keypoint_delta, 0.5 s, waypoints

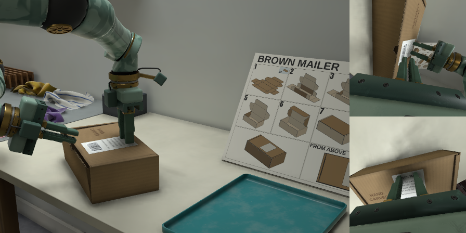R -113 320 927, 1 100 0, 43 0 -90, 28. L -228 301 871, 84 37 40, 33 -93 17, 6. Base. Camera 1196, 0 28 96, 100 0 0

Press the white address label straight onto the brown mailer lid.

R491493494500500495497500503 L479486545502486507493512502 B500500500
